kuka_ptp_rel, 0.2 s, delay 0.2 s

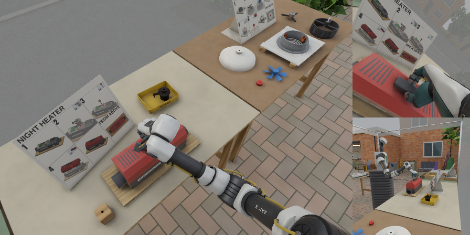R joints 25 26 100 11 -89 24, 531 -411 168, 1 -1 -100, 91 -41 1, 22, tips 14 28 124, 23 65 125, 5 65 125, -10 43 56, -22 42 51. Torso joints 358. Base. Camera 239 -42 931, 25 -54 -80, -92 -40 -1

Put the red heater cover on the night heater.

PTP_REL {A1 0.21, A2 0.04, A3 0.14, A4 0.04, A5 -0.33, A6 -0.03}
GRIP(7.0)
